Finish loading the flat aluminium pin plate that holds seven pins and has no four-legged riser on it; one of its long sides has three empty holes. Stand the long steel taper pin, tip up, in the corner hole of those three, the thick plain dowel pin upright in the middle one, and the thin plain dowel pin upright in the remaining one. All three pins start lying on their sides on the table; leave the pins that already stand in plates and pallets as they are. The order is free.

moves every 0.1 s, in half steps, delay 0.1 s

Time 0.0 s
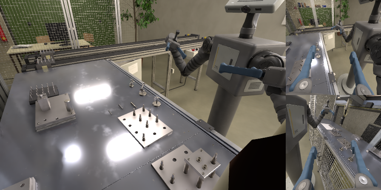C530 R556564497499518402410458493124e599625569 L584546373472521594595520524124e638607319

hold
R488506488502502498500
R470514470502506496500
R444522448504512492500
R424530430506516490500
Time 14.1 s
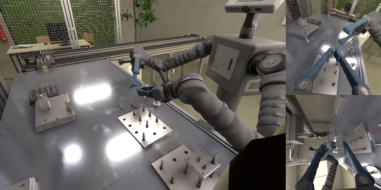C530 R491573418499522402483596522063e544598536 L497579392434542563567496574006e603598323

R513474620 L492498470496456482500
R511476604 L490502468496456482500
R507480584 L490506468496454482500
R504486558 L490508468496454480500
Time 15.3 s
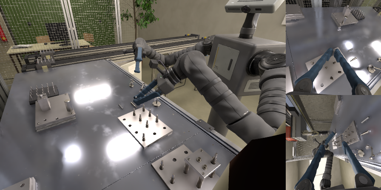C530 R493568443499522403483596522063e549595552 L493584376426567503495491599006e591579321

L494542464494456482500e472400496
L496554464496456482500e470410504
L498566464496456482500e468424512
L498578470496458482500e466446518
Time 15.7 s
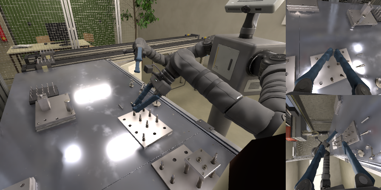C530 R493568443499522403483596522063e549595552 L492592371435574484470495595006e586564321

L498588474496466486500e470466520
L498586482498476490500e478486516
L500576488498486494500e488500508
L500554496e496506504
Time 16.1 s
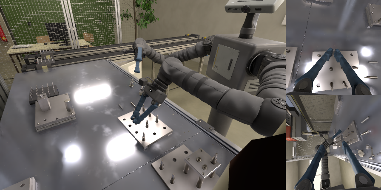C530 R493568443499522403483596522063e549595552 L491605366445578471453500588006e582560323

hold
hold
hold
hold
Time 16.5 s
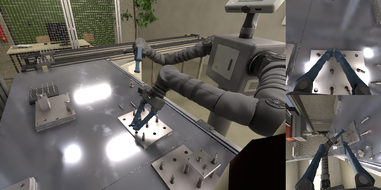C530 R493568443499522402483596522063e549595552 L491611366446579470451500587006e582560324

L502508498
L502514498498500500500e502498498
L502516498496500502500e502488498
L500512498494500506500e500470498
L502508502492500514500e496440500
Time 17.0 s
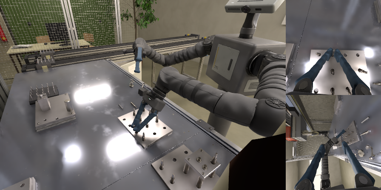C530 R493568443499522402483596522063e549595552 L491613366446578469451501587006e582559324

L502508504490500520500e490404510
L504508506486502526500e480366530
L506508504486502526500e466336560
L506506500488500522500e462338580
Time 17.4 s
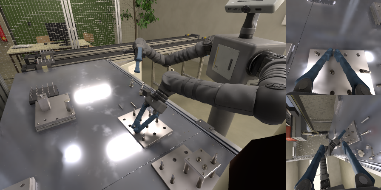C530 R493568443499522403483596522063e549595552 L492614367437569465452501588006e579541327

L506504496490498516514e461364586
L504502492494498510500e474410568
L504502492496498504500
hold
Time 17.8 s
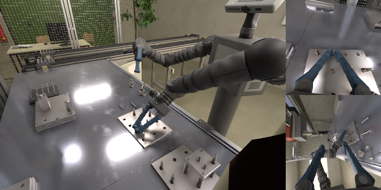C530 R493568443499522402483596522063e549595552 L492615367430561461452501588006e575525337

hold
hold
hold
hold
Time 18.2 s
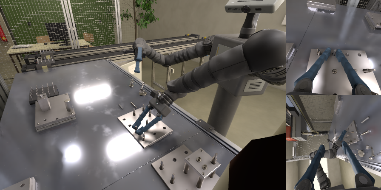C530 R493568443499522402483596522063e549595552 L493614366430560461451501587019e574522339

L498478504
L498456504504498498500
L496442508514490496500
L496448512526482494500
L492460520534474492500
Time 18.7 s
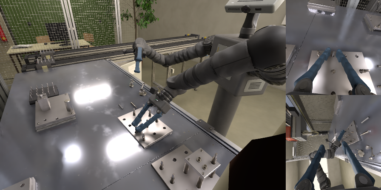C530 R493568443499522402483596522063e549596552 L493608367432562461449498586020e578519337

L490470526538472490506e504494498
L486478532538470490500
L484482534538470490500
L484486536538470490500
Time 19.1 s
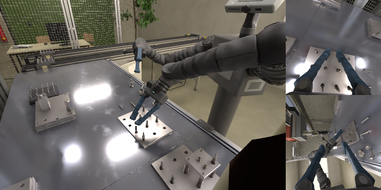C530 R493568443499522403483596522063e549595552 L491603371442573465436485575025e578518338

L484488538540472490500
L482490540540472492500
L482492542540472492500
L480494542540470492500
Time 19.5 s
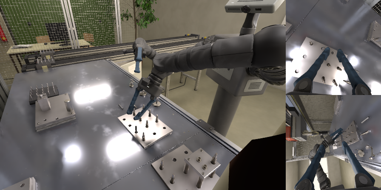C530 R493568443499522403483596522063e549595552 L489601376450582472425475561026e576520338

L480496544540470490500
L480498544540470490500
L480498546538472490500
L480498546538472492500
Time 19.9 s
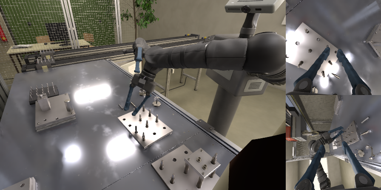C530 R493568443499522403483596522063e549595552 L485601384460590485413467538026e572525340

L480500546538472492500
L478500546540470492500
L478502546540470490500
L478502546540470490500
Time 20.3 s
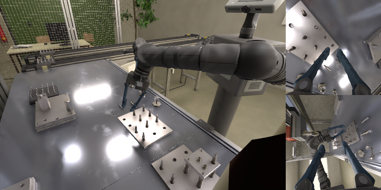C530 R493568443499522403483596522063e549595552 L482601391466594499407466516026e569530341

L478504546540472492500
L478506548540472492500
L476506548540472492500
L476506548540470492500
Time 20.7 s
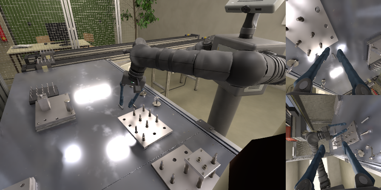C530 R493568443499522403483596522063e549595552 L479601398469594513405470496026e567535342

L476508546538470492500
L478510546538470492500
L478510546540470490500e492538504
L478512544540470492500
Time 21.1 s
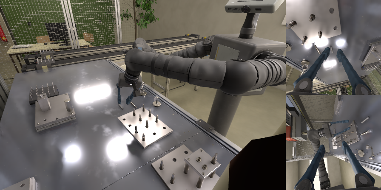C530 R493568443499522403483596522063e549595552 L474603407471591530406479472026e564543344

L478514544540472492500
L480518540538472492500
L482518536534474492500
L486524528528480494500
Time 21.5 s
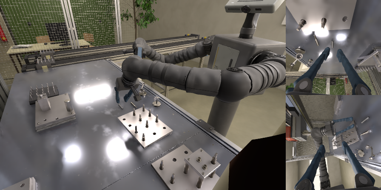C530 R493568443499522403483596522063e549595552 L471604413470585543411490456026e564548344

L488526522520486496500
L492522514
hold
hold
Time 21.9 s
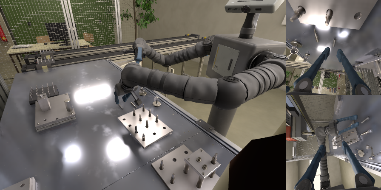C530 R493568443499522403483596522063e549595552 L469608417468580550415500447026e563555344

hold
hold
L500520502
L500540502500498500500
L500552502
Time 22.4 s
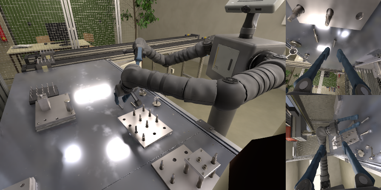C530 R493568443499522402483596522063e549595552 L469609417468580551416500446026e563555344

L498548502
L500538500
L500528500
hold
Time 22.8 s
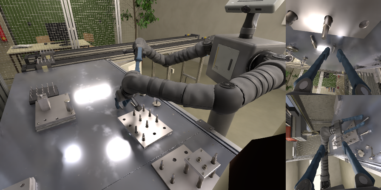C530 R493568443499522402483596522063e549595552 L469618418467580551416500446026e563560345

L500510500
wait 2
L500506500
L500504500500500500490
L500504500500500500490
L500504500500500500490
hold
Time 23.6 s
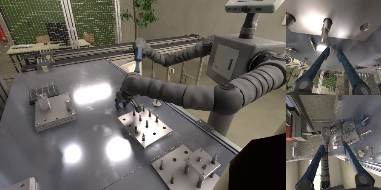C530 R493568443499522402483596522063e549595552 L469618418467580551416500446026e563560344

hold
L500504500500500500491
L500502500500500500492
L500502500500500500492
L500502500500500500492
hold
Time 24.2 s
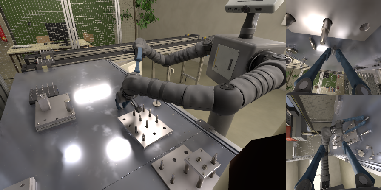C530 R493568443499522402483596522063e549595552 L469618418467580550416500446014e563560344

L500502500500500500490
hold
L500500500
L500490500
L500478500
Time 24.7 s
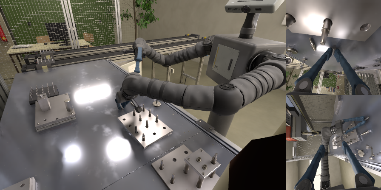C530 R493568443499522402483596522063e549595552 L469618418467580550416500446009e563560344

L500456500
L500446500
L500454500
hold
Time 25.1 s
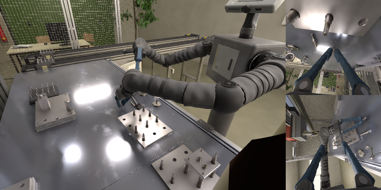C530 R493568443499522402483596522063e549595552 L469613418467580550416500445009e563557344

hold
hold
hold
L504498490494506500500
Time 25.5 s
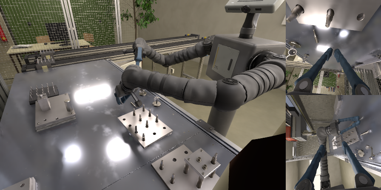C530 R493568443499522402483596522063e549595552 L469610418467580550416500446009e563556344

L510500478486514502500
L514498466476522504500
L518498458470526504500
L520498456466530504500
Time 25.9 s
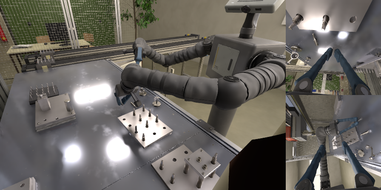C530 R493568443499522402483596522063e549595552 L471610413470584545411493454009e563552344

L520496456462532504500
L520496456462532504500
L518494458462532504500
L516494460462532504500
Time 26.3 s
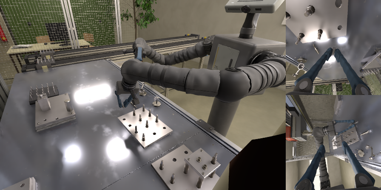C530 R493568443499522402483596522063e549595552 L474609407474590534406484471009e563547344

L516496460462532504500
L516496462462532504500
L516496460462532506500
L514494462464532506500
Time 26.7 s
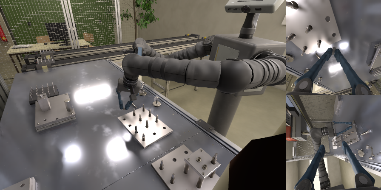C530 R493568443499522402483596522063e549595552 L477608400476596517403476495009e563539346

L514494464464532504500
L514494464464532504500
L514496464462534504500
L514496466462534504500
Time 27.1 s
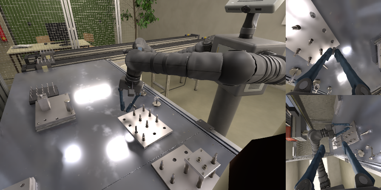C530 R493568443499522402483596522063e549595552 L479608394475597501405475518009e564534347

L512496466462534504500
L512496468462532504500
L512496466462532506500
L512496468464532506500
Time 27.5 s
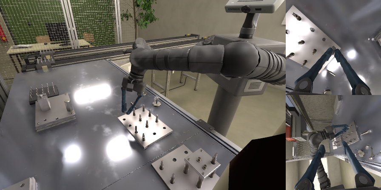C530 R493568443499522402483596522063e549595552 L481607389471595486411479541009e565529348

L512496468464532506500
L510498468464532504500
L510498470462532504500
L510502470462532504500
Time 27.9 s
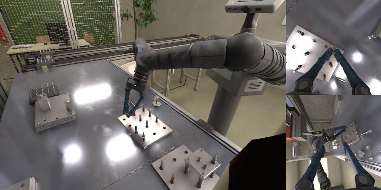C530 R493568443499522402483596522063e549596552 L483607383464589473421486560009e566524349

L510502472464532506500
L508504476466530506500e506474510
L506506480470526504500
L506512486476520502500
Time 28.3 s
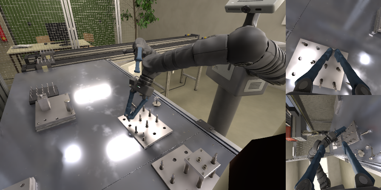C530 R493568443499522402483596522063e549596552 L484607379456582463433497574009e567520350

L504516488484512502500
hold
L502508496
L500502498500502500500
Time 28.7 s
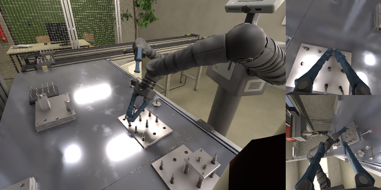C530 R493568443499522402483596522063e549595552 L484609378453579460437502578009e567520351

hold
L500500500
hold
L500504500
L500508498502498502500
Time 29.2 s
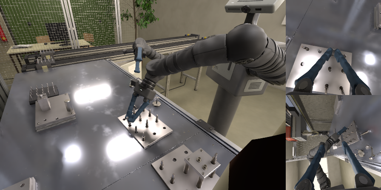C530 R493568443499522402483596522063e549595552 L484609378453579461438502578009e567520350

L500512498
L500510498
L500508500500500504500
L500506500498500506500
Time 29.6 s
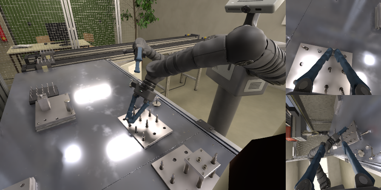C530 R493568443499522402483596522063e549595552 L484611377452579461437500578009e567521350

L500506500492500510500
L502506502488500516500
L504508504482500520500
L506510504478500524500
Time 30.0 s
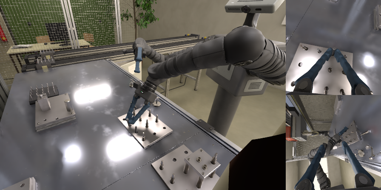C530 R493568443499522402483596522063e549595552 L485612377448574458437500578009e566521352

L506508506480500524500
L504506504484500520500
L504504504490500514514
hold
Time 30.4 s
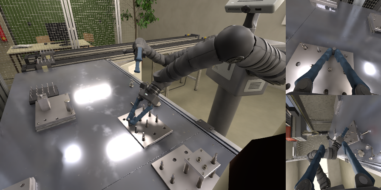C530 R493568443499522403483596522063e549595552 L485613378439562451437500578009e563521357

hold
hold
hold
hold
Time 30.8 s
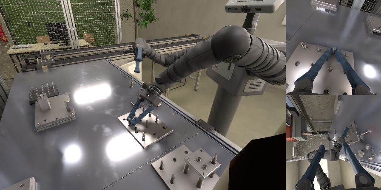C530 R493568443499522402483596522063e549595552 L486614378438560450437500578023e562522358

hold
hold
L500474500
L500450500504498498500
L500438504514490498500
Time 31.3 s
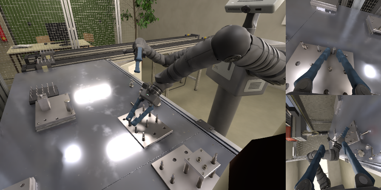C530 R493568443499522402483596522063e549595552 L486611378438560450437500578023e563520357

L500446510526482496500
L500460518536476494500e518488478
L500470524540474494503
L502476530542472494500
